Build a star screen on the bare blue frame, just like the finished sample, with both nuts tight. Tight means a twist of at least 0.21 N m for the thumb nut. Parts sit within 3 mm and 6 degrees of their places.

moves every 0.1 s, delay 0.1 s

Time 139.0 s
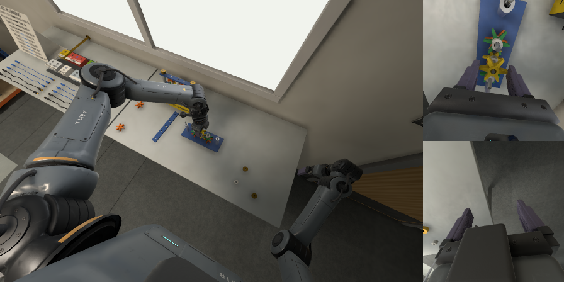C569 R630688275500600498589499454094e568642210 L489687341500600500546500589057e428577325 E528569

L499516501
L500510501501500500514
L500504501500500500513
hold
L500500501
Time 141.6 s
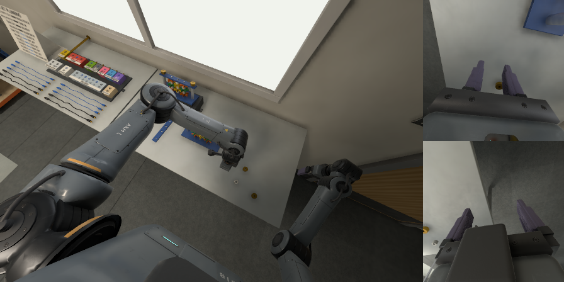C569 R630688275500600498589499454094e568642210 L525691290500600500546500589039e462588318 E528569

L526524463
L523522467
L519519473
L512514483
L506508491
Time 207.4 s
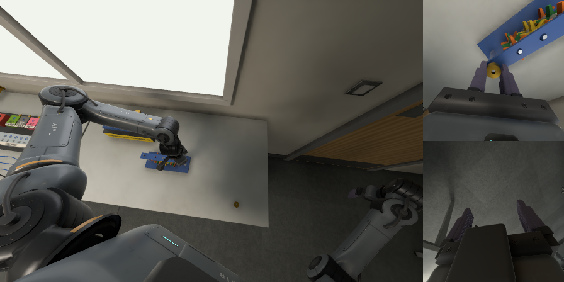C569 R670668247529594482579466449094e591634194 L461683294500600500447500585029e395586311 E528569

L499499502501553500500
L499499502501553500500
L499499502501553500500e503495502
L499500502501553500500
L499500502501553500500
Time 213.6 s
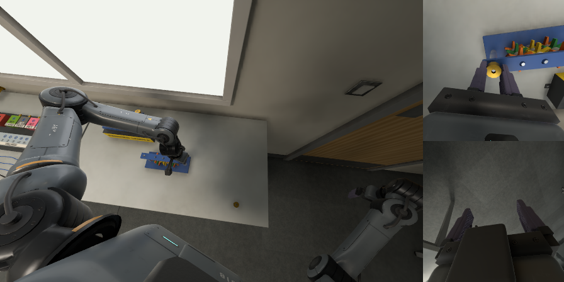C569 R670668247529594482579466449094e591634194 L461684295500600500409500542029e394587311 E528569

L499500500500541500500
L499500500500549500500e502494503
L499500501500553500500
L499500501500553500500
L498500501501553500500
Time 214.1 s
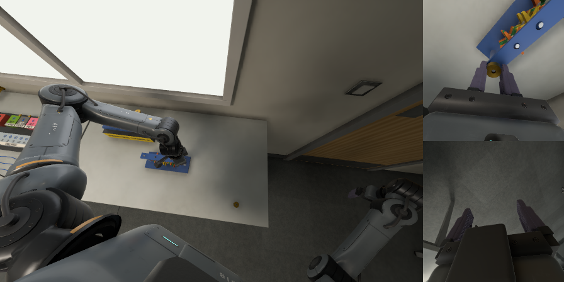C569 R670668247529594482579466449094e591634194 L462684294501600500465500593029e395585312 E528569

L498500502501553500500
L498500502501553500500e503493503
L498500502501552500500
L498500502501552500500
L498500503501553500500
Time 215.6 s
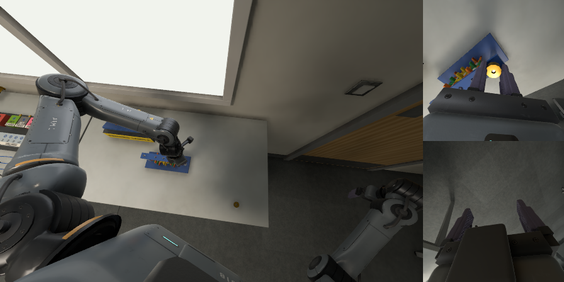C569 R670669247529594482579466449094e591634194 L460684294500600499549499413029e399580315 E528569

L500500502500552500500
L500500501500552499500
L501500501500553499500e503492503
L501500501501553500500
L501500501501552500500
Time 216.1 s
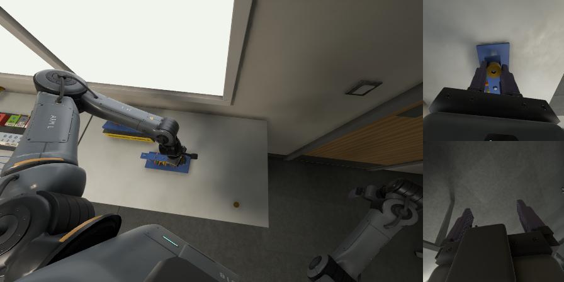C569 R670668247529594482579466449094e591634194 L460684295500600499453499412029e400577316 E528569

L500500501500551500514
L500500501500544500511
L500500501500532500500
L500500500500505500500
L500500500500479500500e499500500
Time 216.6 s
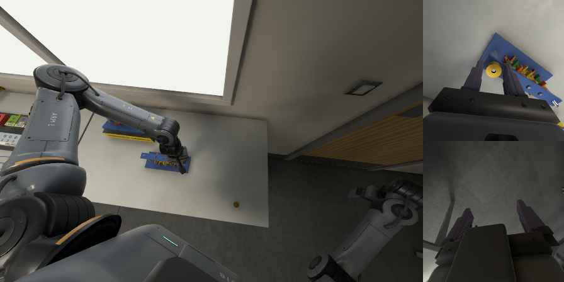C569 R670668247529594482579466449094e591634194 L461684295500600500403500477043e402575317 E528569

L500500499500461500500
L500500500500451500500
L499500500500448500500
L499500500500448500500e497503498
L500500500500448500500
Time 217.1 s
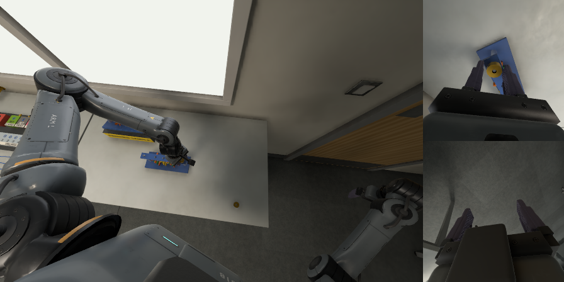C569 R670668247529594482579466449094e591634194 L460684295500600500441500419040e400577316 E528569

L501500500500447500500
L500500499500447500500
L500500500500448500500e497503499
L500500500500448500500
L500500500500448500500
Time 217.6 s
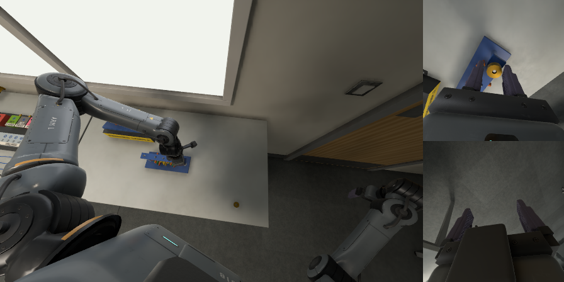C569 R670669247529594482579466449094e591634194 L460684295500600500537499407040e399579315 E528569

L500500499500447500500
L500500500500448500500e499502499
L501500501500448500500
L501500501500448500500
L500500500500448500500
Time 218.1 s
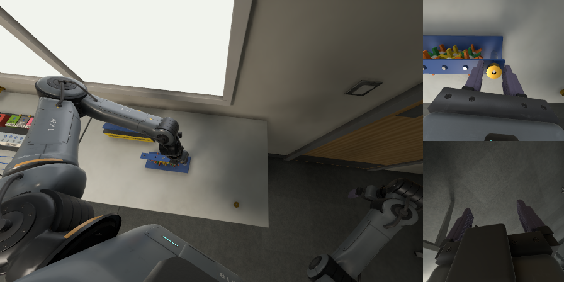C569 R670668247529594482579466449094e591634194 L461684295501600500598499480040e397581314 E528569

L499500500500447500500
L500500500499447500500e499502499
L500500500499448500500
L500500500500448500500
L500500499500448500500
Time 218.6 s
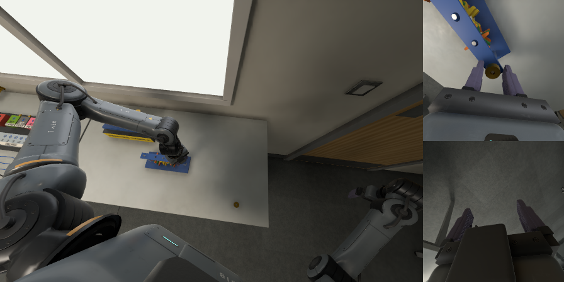C569 R670668247529594482579466449094e591634194 L461684295501600500569499572040e396583313 E528569

L500500499500448500500e500502499
L500500501500447500500
L500500501499447500500
L499500500499448500500
L500500500500448500500e500502499
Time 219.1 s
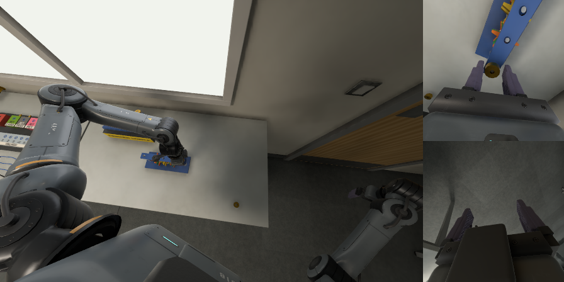C569 R670669247529594482579466449094e591634194 L461684295501600500477500597040e395586311 E528569

L500500500500449500483
L501500500500456500500
L500500500500466500500
L500500500500481500500
hold
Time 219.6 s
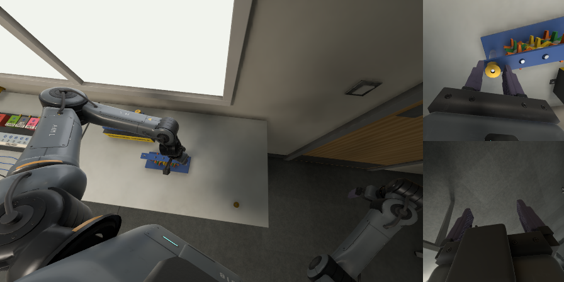C569 R670669247529594482579466449094e591634194 L461684295500600501411500546040e394588310 E528569

hold
hold
hold
hold
hold
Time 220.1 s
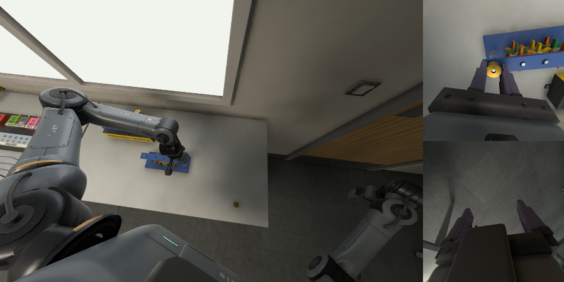C569 R670669247529594482579466449094e591634194 L461684295501600500409500541028e394588310 E528569

L499500500500513501490
L499500500500529500490
L499500500500541500490e502494503
L498500500500549501500
L498500501500552501500
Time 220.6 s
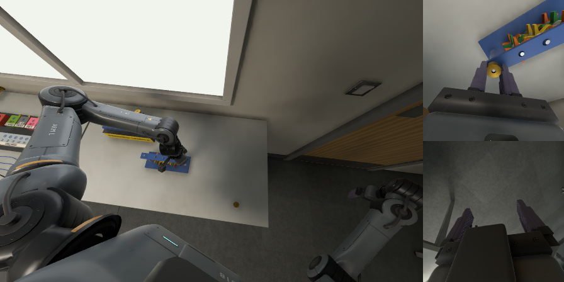C569 R670669247529594482579466449094e591634194 L462684295501600500438500578028e395587311 E528569

L498501501501552500500
L498500501501552500500
L498500502501552501500e503496503
L498500502501553501500
L498500502501553500500
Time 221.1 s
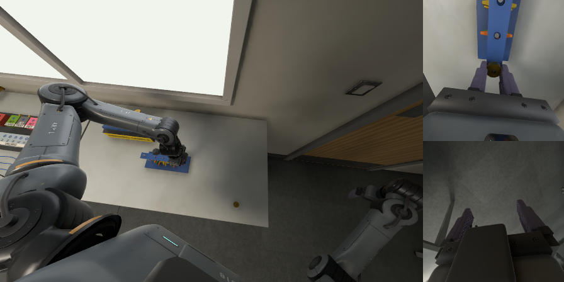C569 R670668247529594482579466449094e591634194 L462684294501600499532500595028e395585312 E528569

L498500502501552500500e503493503
L498500502501552500500
L498500503501553500500
L498500503501553500500
L499500503501552499500
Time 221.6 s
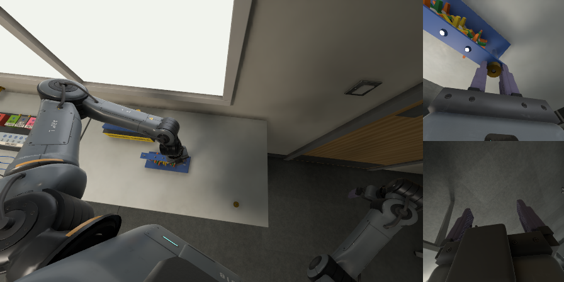C569 R670668247529594482579466449094e591634194 L461684294500600499597500525028e397583313 E528569

L499500503501552499500e501494502
L499500503501553499500
L500500503501552499500
L500500503501552499500
L500500503501553499500
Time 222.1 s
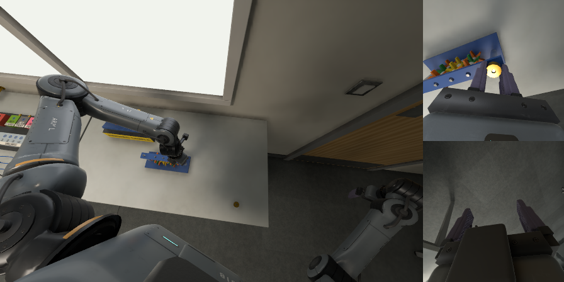C569 R670668247529594482579466449094e591634194 L460684294500600499574499432028e398580314 E528569

L501500502501553499500e502494502
L501500502501552499500
L501500502500552499500
L501500501500552499500e504493502
L501500501500552499500
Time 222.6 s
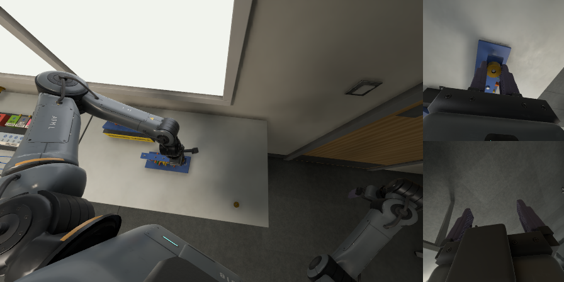C569 R670669247529594482579466449094e591634194 L460684295500600499483499401028e399578315 E528569

L501500501500550500500
L500500500500498500500
hold
hold
hold
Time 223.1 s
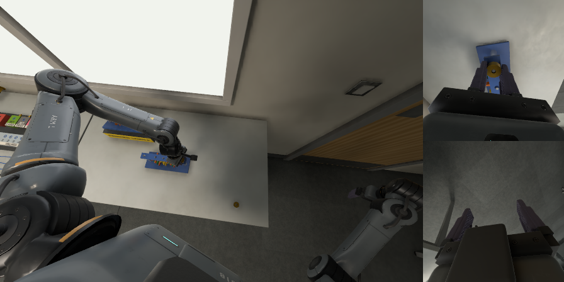C569 R670669247529594482579466449094e591634194 L460684295500600499456499410028e400577316 E528569

hold
L500500500500505500500
L500500500500511500500
L500500500500515500500e502496502
L500500499500515500500
L500500499500510500500
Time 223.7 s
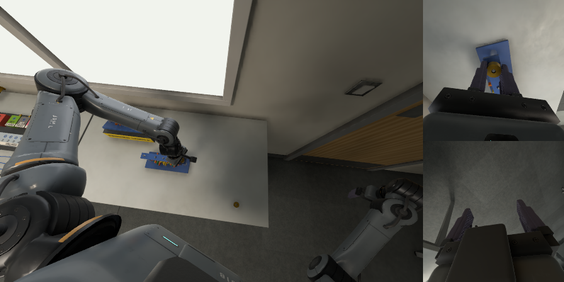C569 R670669247529594482579466449094e591634194 L460684295500600499446500416028e400577316 E528569

hold
hold
L500500499500502500517
hold
hold
hold
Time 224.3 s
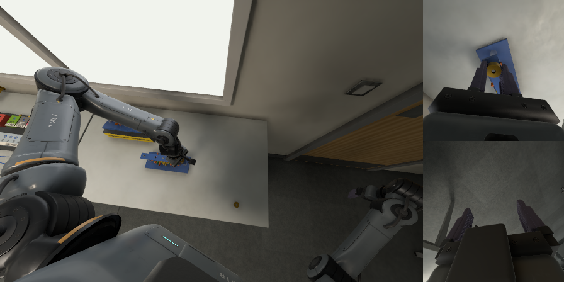C569 R670668247529594482579466449094e591634194 L461684295500600500439500421028e401576316 E528569

hold
hold
L500500501500498500500
L500500501500486500500
L500500500500473500500
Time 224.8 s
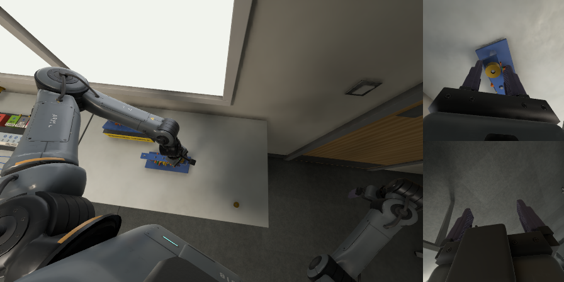C569 R670669247529594482579466449094e591634194 L461684295500600500439500421045e401576316 E528569

L500500500500466500500
L501500500500463500500
L500500500500462500500e499502499
L500500500500461500500
L499500501500461500500
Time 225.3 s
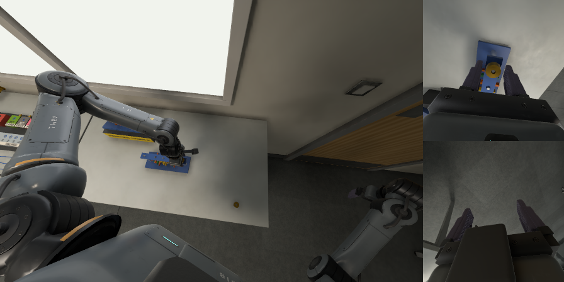C569 R670668247529594482579466449094e591634194 L460684294500600499498499400045e400578315 E528569

L499500500500462500500
L500500500500465500500
L501500500500469500500e501501500
L501500500500481500500
L500500500
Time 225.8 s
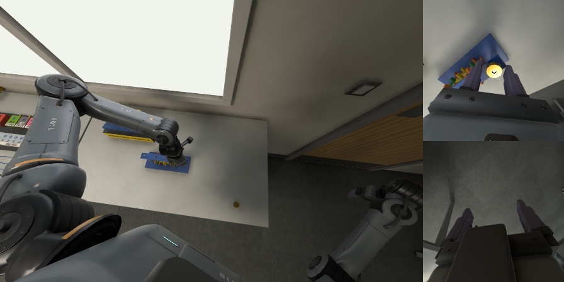C569 R670669247529594482579466449094e591634194 L460684294500600499562499421045e398580314 E528569

hold
hold
L500492500500500501505
L501485499
L507482496500498500500
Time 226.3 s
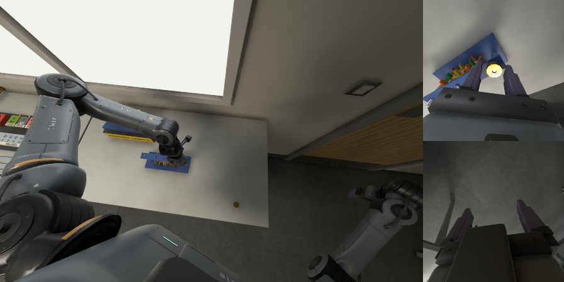C569 R670669247529594482579466449094e591634194 L460683294500600499566500425045e398579315 E528569

L514483490500496500500
L526491482500491500497
L536500474500487500500
L541506469500485500500e562514511
L542509468500484500507e569510507
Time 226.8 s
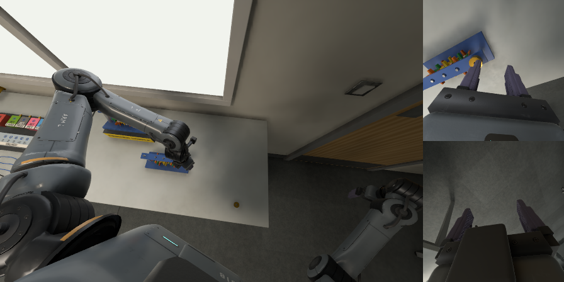C569 R670669247529594482579466449094e591634194 L471677287500600500575500434050e412580319 E528569

L542511469500484500500e570508501
L543513469500484500500e566513494
L543514468500484500500e563512489
L542515468500484500500e560511484
L542515469500484500500e554515479
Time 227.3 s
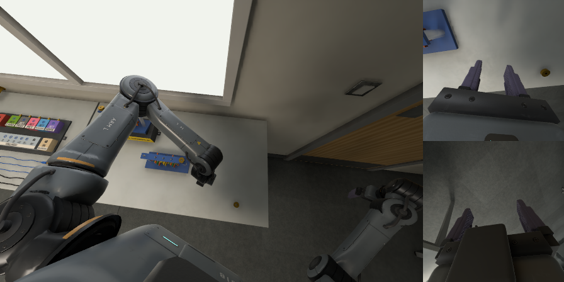C569 R670669247529594482579466449094e591634194 L497684268500600500593500462047e456587317 E528569

L542516469500484500500e548519475
L542516469500484499500e542519473
L542516470500484499500
L541517471500484500500
L539519471500484500500
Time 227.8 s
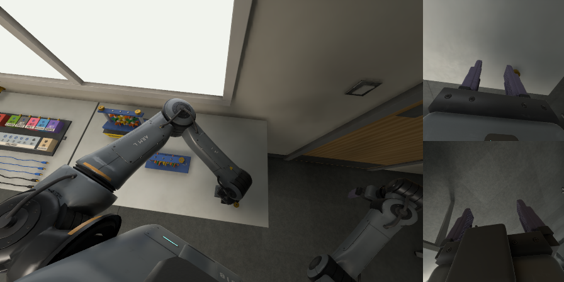C569 R670669247529594482579466449094e591634194 L521693251500600500600500493047e479598301 E528569

L533520475500486499500
L525520480500489499500
L515517489500493499500
L506511496500496500500
L501506500
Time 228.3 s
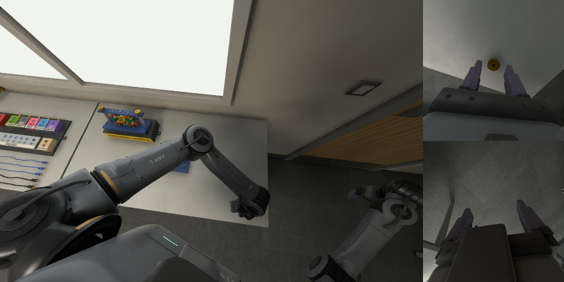C569 R670669247529594482579466449094e591634194 L535703240500600500599500514047e488606289 E528569

hold
hold
hold
L499506499
L498513498500500499488
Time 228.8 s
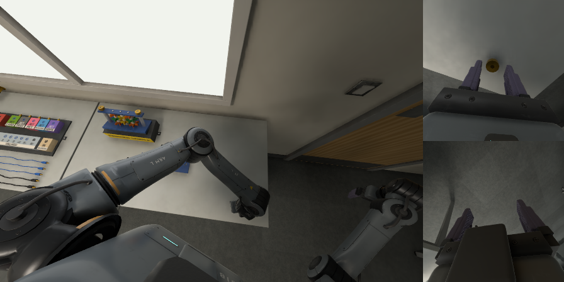C569 R670669247529594482579466449094e591634194 L535705240500600500599500514047e488607288 E528569

L498515498
L499513499
L500507500
hold
hold
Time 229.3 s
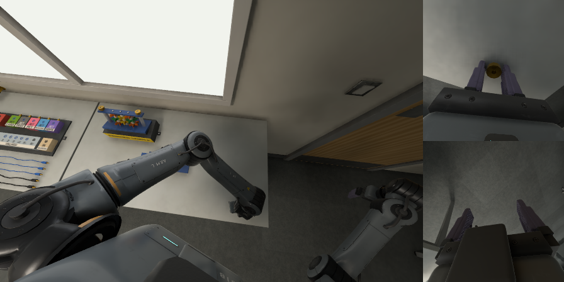C569 R670669247529594482579466449094e591634194 L534711240500600500599500514035e487609287 E528569

L500500500501500500490
hold
hold
hold
L497494502
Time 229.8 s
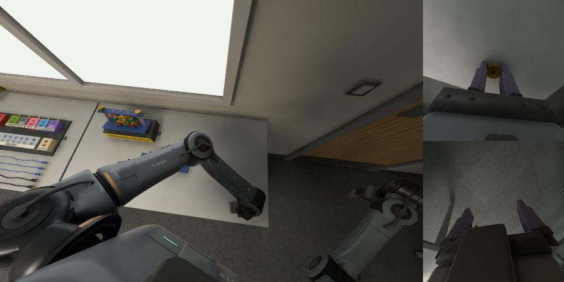C569 R670669247529594482579466449094e591634194 L534711240500600500599500514028e487609286 E528569

L492487504499499500500
L481481511499495500500
L469478517500490500500e477490529
L460479521500487500500e471488533
L456481523500486501500e471481533
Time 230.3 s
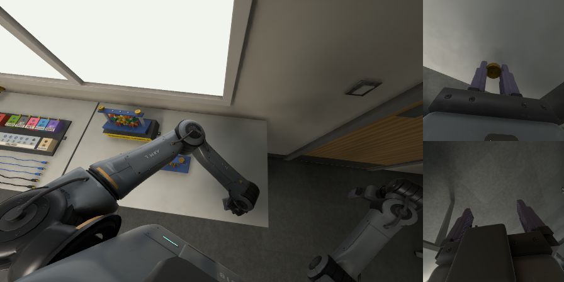C569 R670669247529594482579466449094e591634194 L524702245501600500597499525028e480606295 E528569

L453484523500486501500e468481531
L453485522500486501500e461486529
L452487522499486501500e455490526
L453487523500486500500e451489523
L453488523500485500500e448487520
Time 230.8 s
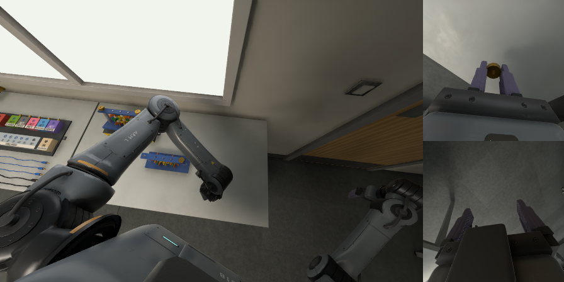C569 R670669247529594482579466449094e591634194 L498693257501600500587499550028e460598312 E528569

L452489524500485501500
L451491524500486501500
L451492524500486500500
L451492524500486500500e425487498
L452492524500486500500
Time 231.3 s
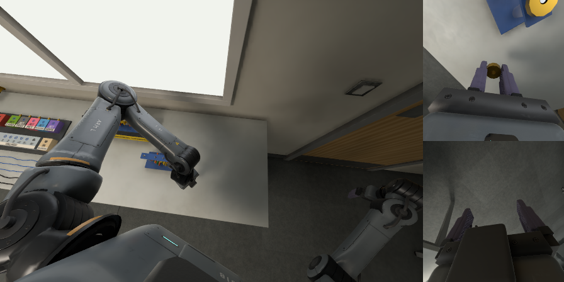C569 R670669247529594482579466449094e591634194 L471687270501600500569500572028e426590319 E528569

L453491524500485500500
L454490524500485500500
L454490524500486500500
L454490524500486500500
L453491524500485500500
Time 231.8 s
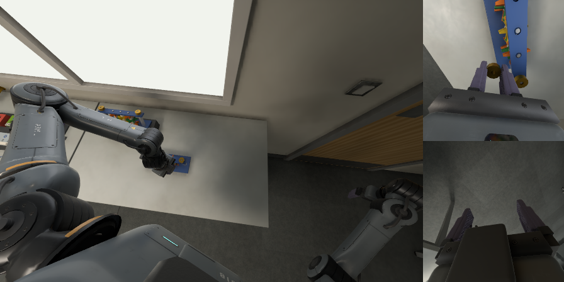C569 R670669247529594482579466449094e591634194 L446682283501600500547500588028e386580307 E528569

L452492523500485501500
L452492523500486501500
L453493523500486500500
L456496521500487500500
L463499518500489500500
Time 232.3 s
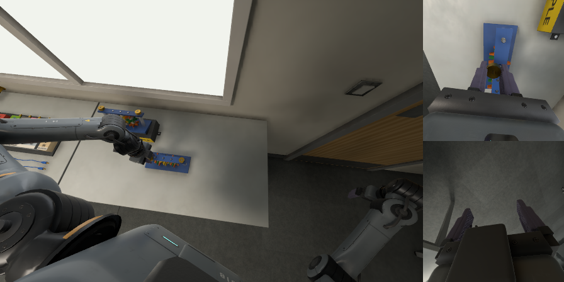C569 R670669247529594482579466449094e591634194 L420678296501600500521500598028e360570281 E528569

L475502512500493500500
L487504507501497501500
L495503503501499501500
hold
hold
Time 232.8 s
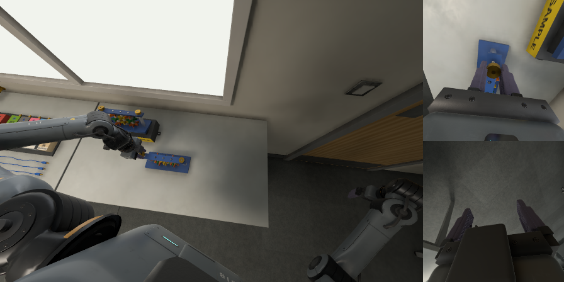C569 R670669247529594482579466449094e591634194 L410679300500600501512499599028e355568273 E528569

hold
hold
L501500500
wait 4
L499501499
L498503499
L499504499
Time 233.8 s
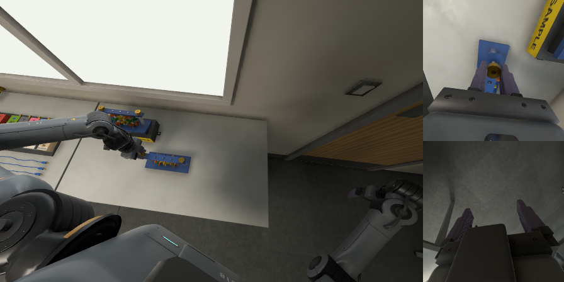C569 R670669247529594482579466449094e591634194 L410679300500600501512499599028e355568273 E528569

L500504500
L500504500
L500505500
L500505499
L500505499
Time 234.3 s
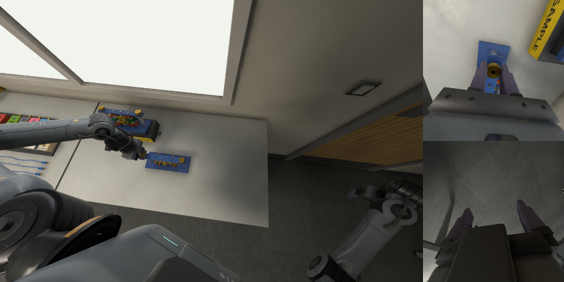C569 R670669247529594482579466449094e591634194 L410682300500600501512499599028e355568274 E528569

L500505499499500499500
hold
L500500500500500500500
L500500499
hold
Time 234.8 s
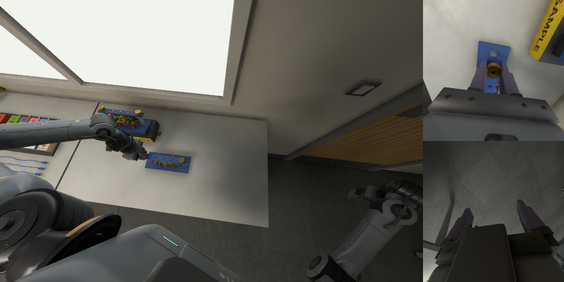C569 R670669247529594482579466449094e591634194 L410683300500600500512500599028e356568274 E528569

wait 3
L501500499500502500504
L501500499500514500500
L501500499500528500500
L500500499500540500500
L500501499500548500500
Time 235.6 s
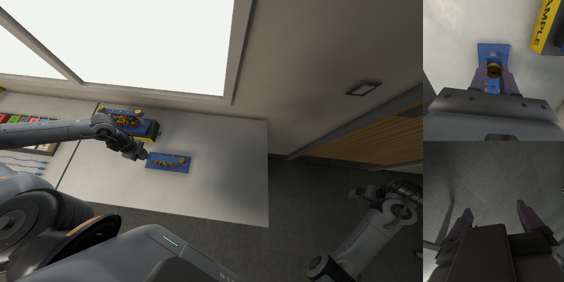C569 R670669247529594482579466449094e591634194 L410683300500600500533500594028e356568275 E528569

L500501499500552500500
L500501499500552500500
L500501499500552500500
L500501499500552500500
L500501499500553500500
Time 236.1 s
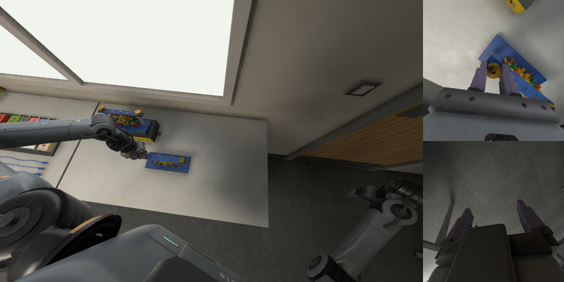C569 R670669247529594482579466449094e591634194 L409683300500600500598500518028e356568275 E528569

L500501499500553500500
L500501499500552500500
L500501499500551500500e499501497
L499501499500552500500
L499501499500552500500
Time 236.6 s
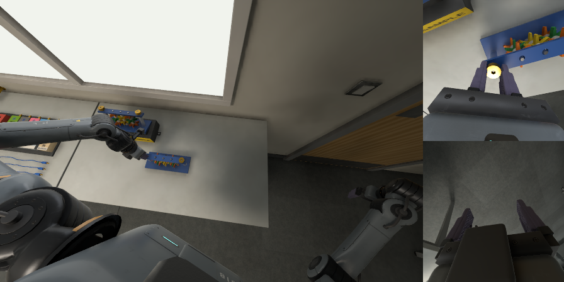C569 R670669247529594482579466449094e591634194 L409683300500600500576500435028e356568275 E528569

L499501499500552500500
L499501499500552500500
L499501499500552500500
L499501499500551500514
L499501500500544500512
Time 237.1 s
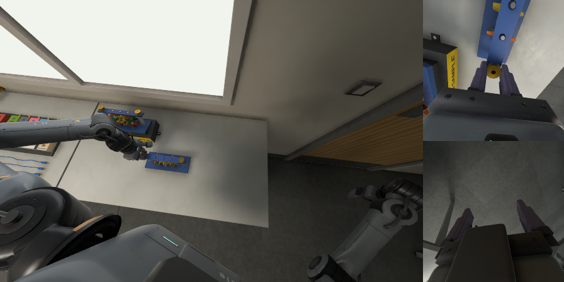C569 R670668247529594482579466449094e591634194 L409683300500600500486500401028e356567275 E528569

L499501500500532500500
L499501500500505500500
L499501500500479500500
L500500500500460500500
Re500499500 L500500500500450500500e499503498
